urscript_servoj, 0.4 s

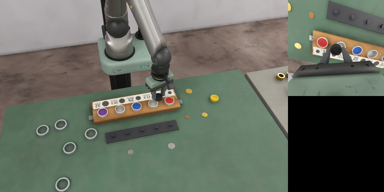R joints 6 17 26 128 -13 37 11, 403 118 88, 0 0 -100, 33 -94 0, 38. Torso joints 555. Base. Camera 1066 -98 919, -62 14 -77, 22 98 0
servoj([0.0978, 0.3029, 0.4606, 2.2390, -0.2223, 0.6400, 0.1889])
rq_move(167)
set_torso([0.555])
set_base([0.000, 0.000, 0.0000])

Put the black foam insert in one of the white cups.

servoj([0.2880, 0.2519, 0.3687, 2.2982, -0.1644, 0.6137, 0.0585])
rq_move(173)
